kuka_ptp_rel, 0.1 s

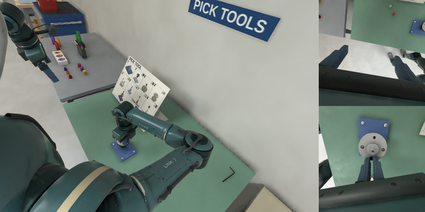R joints 76 31 -94 108 -105 83 0, 396 -83 101, -1 0 -100, 98 -21 -1, 7. L joints 117 63 -88 122 98 -98 -155, 404 254 379, 30 2 -95, -54 -82 -19, 110. Torso joints 495. Base. Camera 29 -320 747, 71 20 -68, 37 -92 11

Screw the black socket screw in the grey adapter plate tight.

R: PTP_REL {A1 -1.06, A2 -0.11, A3 1.16, A4 0.21, A5 -0.79, A6 0.90, A7 12.86}
R: GRIP(0.3)
